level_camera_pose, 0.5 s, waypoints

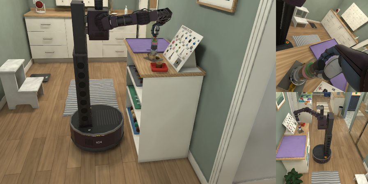R 157 396 1761, 0 100 0, -58 0 81, 27, tips 13 20 104, 20 60 105, 5 59 104, -8 34 55, -18 33 49. Base. Camera 1463, 2 46 89, 100 -5 0
R539599690500600500442500581027t500500500i500500500m500500500r500500500l500500500 B500500500

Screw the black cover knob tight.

R539599690500600499510501599007t506546474i497475490m499476489r500500497l501500496
